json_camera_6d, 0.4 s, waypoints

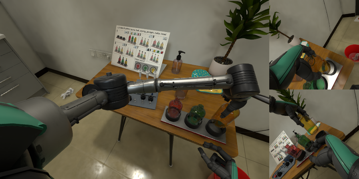R 262 222 447, -50 -48 72, 86 -40 33, 15, tips 15 32 124, 23 61 125, 6 62 125, -10 40 66, -22 39 60. L 356 79 450, 5 70 71, -82 44 -38, 53, tips 15 -11 124, 24 -79 125, 6 -78 125, -10 -42 56, -22 -42 50. Base. Head 27 39. Camera 1304, -5 -71 -71
{"right": {"position": [0.262, 0.222, 0.447], "rotation": [-0.127, -0.782, -0.610, 0.857, -0.396, 0.329], "gripper": 0.015, "thumb": [0.015, 0.032, 0.124], "index": [0.023, 0.061, 0.125], "middle": [0.006, 0.062, 0.125], "ring": [-0.010, 0.040, 0.066], "little": [-0.022, 0.039, 0.060]}, "left": {"position": [0.356, 0.079, 0.450], "rotation": [0.578, 0.562, -0.592, -0.815, 0.438, -0.379], "gripper": 0.053, "thumb": [0.015, -0.011, 0.124], "index": [0.024, -0.079, 0.125], "middle": [0.006, -0.078, 0.125], "ring": [-0.010, -0.042, 0.056], "little": [-0.022, -0.042, 0.050]}, "base": [0.000, 0.000, 0.000], "head": [0.470, 0.679]}

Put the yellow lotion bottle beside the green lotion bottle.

{"right": {"position": [0.262, 0.221, 0.446], "rotation": [-0.127, -0.782, -0.610, 0.857, -0.396, 0.329], "gripper": 0.015, "thumb": [0.015, 0.031, 0.124], "index": [0.023, 0.061, 0.125], "middle": [0.006, 0.062, 0.125], "ring": [-0.010, 0.041, 0.066], "little": [-0.021, 0.039, 0.060]}, "left": {"position": [0.361, 0.099, 0.465], "rotation": [0.570, 0.566, -0.595, -0.820, 0.433, -0.374], "gripper": 0.038, "thumb": [0.016, -0.029, 0.122], "index": [0.023, -0.069, 0.124], "middle": [0.006, -0.070, 0.123], "ring": [-0.010, -0.043, 0.056], "little": [-0.022, -0.042, 0.050]}, "base": [0.000, 0.000, 0.000], "head": [0.469, 0.679]}
